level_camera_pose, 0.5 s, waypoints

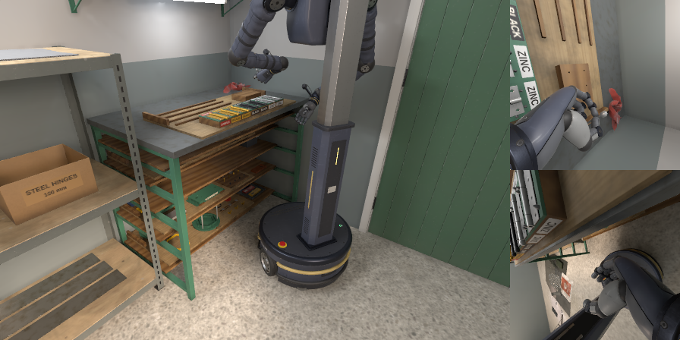R 269 485 1596, -29 11 -95, -55 79 26, 45, tips 15 17 124, 21 77 125, 4 77 125, -12 78 122, -27 80 109. L 26 287 1824, -22 7 97, 68 -71 21, 0, tips 18 -37 106, 21 -51 108, 7 -45 64, -10 -42 57, -22 -41 52. Base. Camera 1314, 1 46 89, 100 -1 0
R567621649471511405445579526045t500500500i500500500m500500500r500500500l500500500 L506572706478507597568429521000t500500500i500500500m500500500r500500500l500500500 B500500500

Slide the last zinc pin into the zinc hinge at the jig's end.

Rt500499500i500501500 L510572698462513591509402518000t501492496i500508495r500499499l501501501
